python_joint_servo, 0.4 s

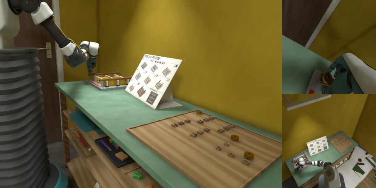R joints 14 31 94 44 -71 -19, 507 -364 874, 0 -1 -100, 93 36 -1, 21, tips 14 22 124, 15 72 125, 6 44 74, -10 40 66, -22 39 60. Torso joints 395. Base. Camera -1021 -608 1126, 96 -11 -27, -11 -99 5
arm.servo_j([0.242, 0.548, 1.640, 0.760, -1.246, -0.338])
arm.gripper.move(0.021)
arm.move_thumb(0.014, 0.022, 0.124)
arm.move_index(0.015, 0.072, 0.125)
arm.move_middle(0.006, 0.044, 0.074)
arm.move_ring(-0.010, 0.040, 0.066)
arm.move_little(-0.022, 0.039, 0.060)
torso.move(0.395)
base.move(0.000, 0.000, 0.000)

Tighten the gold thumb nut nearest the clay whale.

arm.servo_j([0.566, 0.542, 1.205, 1.106, -1.651, -1.301])
arm.move_thumb(0.015, 0.022, 0.124)
arm.move_middle(0.006, 0.044, 0.073)
arm.move_little(-0.021, 0.039, 0.060)
